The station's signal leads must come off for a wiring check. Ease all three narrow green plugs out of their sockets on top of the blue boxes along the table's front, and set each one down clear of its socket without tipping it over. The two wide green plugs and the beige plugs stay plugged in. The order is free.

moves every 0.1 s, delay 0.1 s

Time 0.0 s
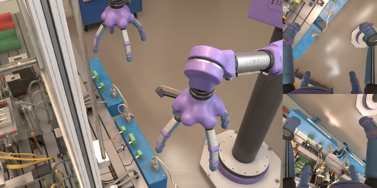C546 R474690514500600500539500408195t500390679i609500679m500609679r391500679 L537679381500600500461500592195t500610679i610500679m500390679r390500679

hold
Ri503500499r497500499
Ri513500494r487500494
Ri523500489r477500489
Ri526500486r474500486
Ri522500486r478500486
Ri515500488r485500488
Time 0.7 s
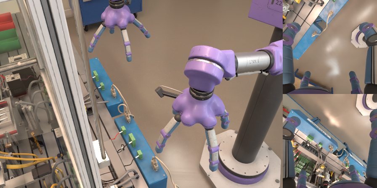C546 R474690514500600500539500408195t500390679i634500667m500609679r366500667 L537679381500600500461500592195t500610679i610500679m500390679r390500679

hold
hold
R499500499t500501500m500499500 L500500499
R494500496499500503500t500512500m500488500 L503501495500499500500
R487501492498500506500 L506501488500498500500
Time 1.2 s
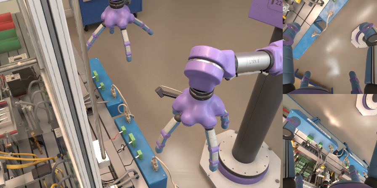C546 R474690514500600500539500408195t500391679i646500657m500608679r355500657 L537679381500600500461500592195t500610679i610500679m500390679r390500679

R479503486496500509500t500510500m500489500 L512502479499497499500
R472505481495501512500t500506499m500490499 L517502472499496498500
R469510478495501514500t500505500m500489500 L522502466499494498500
R469516476494500515500t500506500m500489500 L525501463498494499500
R473525479495500514500t500507500m500488500 L528503461498494499500
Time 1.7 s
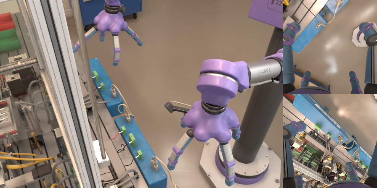C546 R461693505482598492539500408162t500407679i646500657m500589679r354500657 L545680368502600499454502589195t500610679i610500679m500390679r390500679

R479532483496500511500t500508500m500489500 L529505462498493498500
R488534490497501507500t500508500m500489500 L527506466499494498500
R494531496498501505500t500508500m500488500 L522504472499495499500
R498523500499500503500t500508500m500488500 L516502480499496499500
R499517500t500508500m500488500 L511501485499497499500
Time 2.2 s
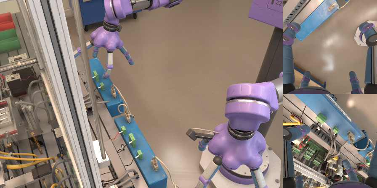C546 R453708498469594487538500408133t500419679i646500657m500571679r354500657 L559682351505600497445505583195t500610679i610500679m500390679r390500679

R499509501t500508500m500488500 L505501492
Rt500508500m500488500
R500500500t500511500m500488500 L500500500
Rt500512500m500488500 L500500500
Rt500512500m500487500
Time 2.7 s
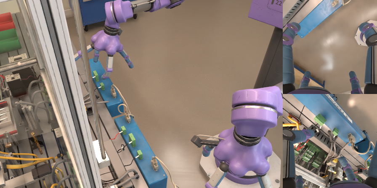C546 R452712498469594487538500408101t500433679i646500657m500554679r354500657 L561682348506600496444506582195t500610679i610500679m500390679r390500679

Rt500512500m500487500
R500502500t500512500m500487500
R500511499t500512500m500487500
R501521499t500512500m500487500
R501532499t500512500m500487500
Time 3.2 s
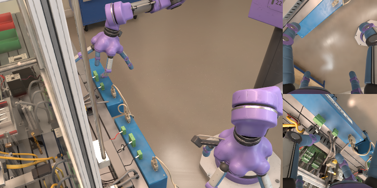C546 R452715498469594487538500408063t500453679i646500657m500535679r354500657 L561682348506600496444506582195t500610679i610500679m500390679r390500679

R501537500t500513500m500493499
R501537500t500513500m500494499
R501530500t500513500
R500522501t500502499m500496499
R500516502t500509495i497500503m500484492r503500503
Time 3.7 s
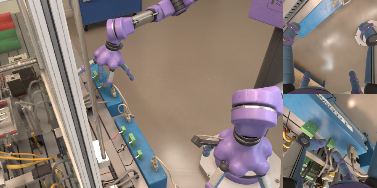C546 R453732498469594487539500408032t500472679i646500657m500524679r354500657 L561682348506600496444506582195t500610679i610500679m500390679r390500679

R500512501t500503499i500500501m500498499r500500501
R501508499t500513495i497500503m500486492r503500503
Rt500519490i492500506m500475483r508500506
Rt500524485m500467476
Rt500516490i492500506m500476484r508500506
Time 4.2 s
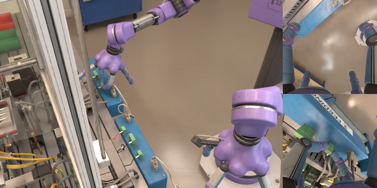C546 R453736498469594487538500408015t500481675i640500662m499516675r360500662 L561682348506600496444506582195t500610679i610500679m500390679r390500679

Rt500512494i492500506m501481489r508500506
Ri492500505r508500505
Rt500521487i492500505m501470478r508500505
Rt500524484i492500505m500466474r508500505
R500501500i492500505r508500505
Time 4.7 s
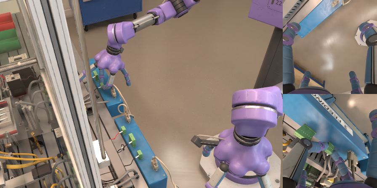C546 R453736498469594487538500408015t500481676i628500670m500516675r372500670 L561682348506600496444506582195t500610679i610500679m500390679r390500679

Ri491500505r509500505
R499500500i492500504r508500504
R499499500i494500503r506500503
R499498500
R499497500
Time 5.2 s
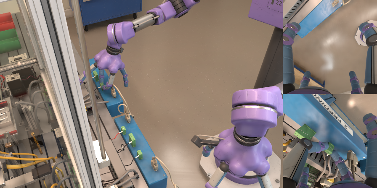C546 R453736498469594487538500408014t500481676i617500676m500515675r383500676 L561682348506600496444506582195t500610679i610500679m500390679r390500679

R499496501
R499495501
R499494501
R499493501
R500496500
hold
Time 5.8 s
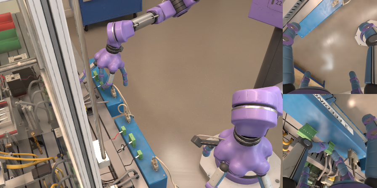C546 R452734499468594487538500408014t500481676i616500677m499515675r384500677 L561682348506600496444506582195t500610679i610500679m500390679r390500679

R500499499
hold
Ri499500500m502469476r501500500
hold
hold
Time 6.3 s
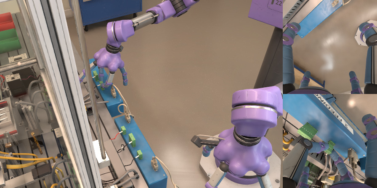C546 R452734498469594487538500408011t500482675i616500677m500513674r384500677 L561682348506600496444506582195t500610679i610500679m500390679r390500679

hold
hold
R500500498
R501500496501500499500m497469476
R502500494501500498500
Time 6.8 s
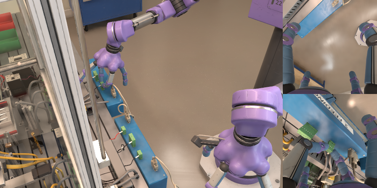C546 R452734498469594487538500408011t500482675i615500677m503513674r385500677 L561682348506600496444506582195t500610679i610500679m500390679r390500679

R502500494
R501499494500500499500
R501499495501500499500
R502499495501500498500
R502500494
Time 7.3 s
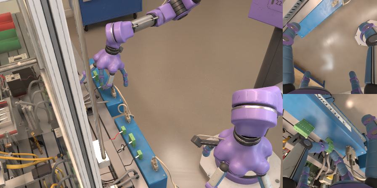C546 R453734495471595488538500408011t500482675i615500677m499513674r385500677 L561682348506600496444506582195t500610679i610500679m500390679r390500679

R501499494500500499500t500523484m501470477
R501500494501500499500
R501500494501500498500
R502501493
R502501494501500498500
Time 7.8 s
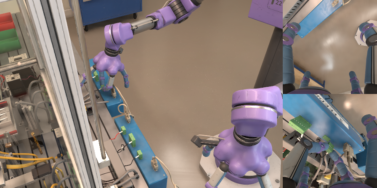C546 R454733492474596489539500408011t500482675i615500677m498513674r385500677 L561682348506600496444506582195t500610679i610500679m500390679r390500679

R501502495m503470477
R500503497
R500505500500500499500
R500505501
R500505500
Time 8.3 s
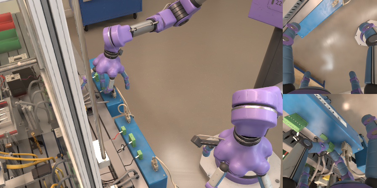C546 R455735490476597490538500408011t500482675i615500677m501513674r385500677 L561682348506600496444506582195t500610679i610500679m500390679r390500679

R501504499
R501504499m499470477
R500504500
R500504500
R500500500
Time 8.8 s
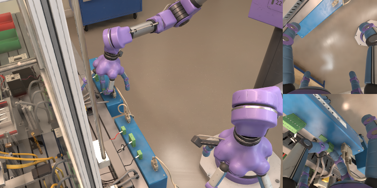C546 R455737490476597490539500408011t500482675i615500677m500513674r385500677 L561682348506600496444506582195t500610679i610500679m500390679r390500679

hold
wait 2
R500500500
hold
Rt500518489m501475483
Rt500506497m500491495
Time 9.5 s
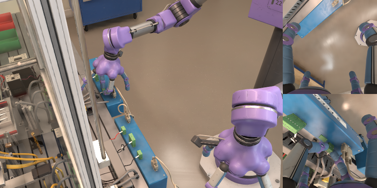C546 R455736490476597490539500408012t500482675i615500677m500514674r384500677 L561682348506600496444506582195t500610679i610500679m500390679r390500679

Rt500499500m500501500
Rt500498499m500502499
Rt500499499m500501499
hold
R501500500
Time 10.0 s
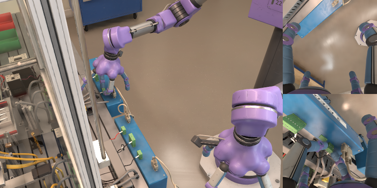C546 R455736490476597490539500408019t500479676i615500677m499517675r384500677 L561682348506600496444506582195t500610679i610500679m500390679r390500679

hold
hold
Rt500501499m501498499
R500499500
R500495501t500502499
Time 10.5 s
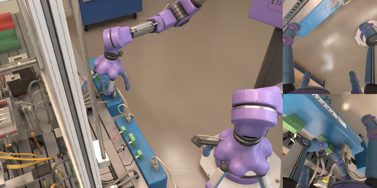C546 R455736490476597490539500408019t500479675i615500677m499517675r384500677 L561682348506600496444506582195t500610679i610500679m500390679r390500679

R500490501
R499485501
R499482501
R500477500499499499500m501497499
R501470499498498499500
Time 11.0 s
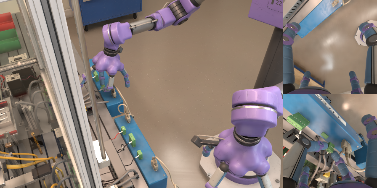C546 R455731490476597490539500408019t500479675i615500677m500517675r384500677 L561682348506600496444506582195t500610679i610500679m500390679r390500679

R502460498497497499500t500502499
R504454494495497498500i502500499m500499499r498500499
R508458483495496498500t500498502i515500492m500507502r485500492
R513468471495496498500t500495504i521500489m500509504r479500489
R518483460495496498500t500494504i520500488m500509504r480500488
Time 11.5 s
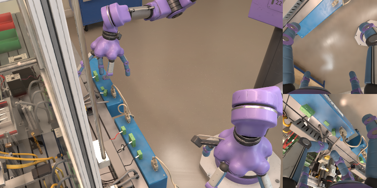C546 R457711487478596482543493410017t500480675i619500675m500516674r381500675 L561682348506600496444506582195t500610679i610500679m500390679r390500679

R520494455495496498500i516500489m500506503r484500489
R520500451495496499500i506500495r494500495
R518501451496497499500t500499500r490500492
R517500451496497499500t500499500i505500496r495500496
R517499451496497499500m500501500r495500495
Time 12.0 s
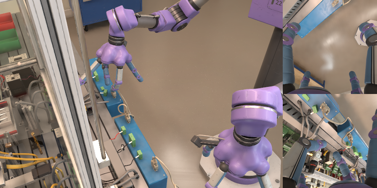C546 R467707464483595473549484414032t500474679i639500664m500526679r359500662 L561682348506600496444506582195t500610679i610500679m500390679r390500679

R520499452496497499500i505500496r498500498
R521503454496497499500i505500496
R519514460496498500500
R515526469497498500500
R509533482i502500498
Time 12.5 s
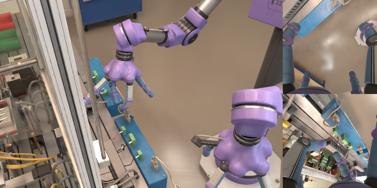C546 R477709439487593466553477418033t500474679i645500659m500527679r354500658 L561682348506600496444506582195t500610679i610500679m500390679r390500679

R503533492
R500526498499500500500
R500518500
R500510501
R500504501
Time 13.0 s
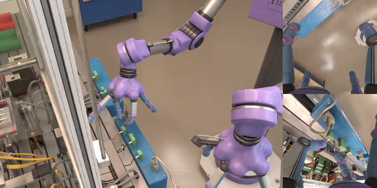C546 R480723434488593464554476419033t500474679i644500659m500527679r354500658 L561682348506600496444506582195t500610679i610500679m500390679r390500679

hold
hold
hold
R500509500t500503499i502500498m500496498
R500518500t500513494i499500501m500482491r505500504
R500523500t500505498i501500499m500492497r501500501
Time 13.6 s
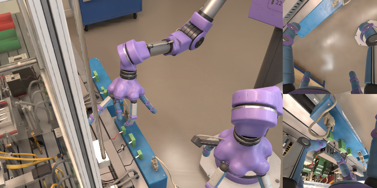C546 R480725434487592464554476419032t500474679i644500659m500526678r354500658 L561682348506600496444506582195t500610679i610500679m500390679r390500679

R499521501t500513493i499500501m500481490r505500504
R499517502t500498501i502500498m500503502r498500499
R500513502t500508496i499500500m500490494r504500503
R500510500t500493504i503500497m500507505r498500498
R500511500i501500499r502500502
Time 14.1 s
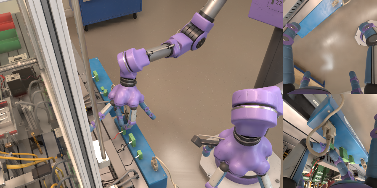C546 R480733435487592464554476419005t500486673i642500661m500510670r357500660 L561682348506600496444506582195t500610679i610500679m500390679r390500679

R500511500i502500498r503500502
R500511501t500498502i501500499r506500505
R500511501t500501500i500500499m500507506
Rt500503499i500500499m500506505r506500505
Ri499500500m501505505r507500505
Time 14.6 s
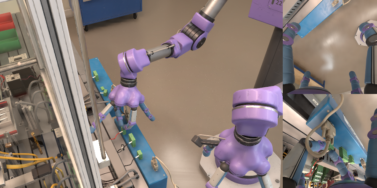C546 R480734434487592463554475420008t500480677i636500666m499509669r363500665 L561682348506600496444506582195t500610679i610500679m500390679r390500679

Rt500503499i501500500m501504505
R499506501t500501499i503500498m501507506r500500499
R498501500t500496501i505500496m501513508r491500493
R499497499t500493502i507500494m501517509r486500489
R501494498t500492503i506500495m500518509
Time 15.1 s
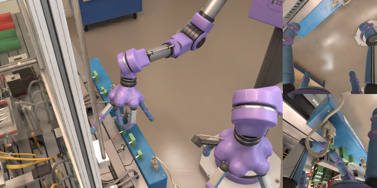C546 R479733435487592464554476419009t500481676i636500666m500510670r366500667 L561682348506600496444506582195t500610679i610500679m500390679r390500679

R502494498i508500494m500516507r493500494
R501494499i506500495m500505502
R500497500i505500496
Ri505500496
Rm500498500
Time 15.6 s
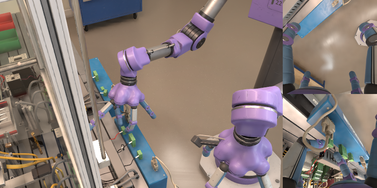C546 R480731434487592464554476419036t500473679i643500661m500528679r354500657 L561682348506600496444506582195t500610679i610500679m500390679r390500679

hold
hold
R500501500
R500503501
R500505501
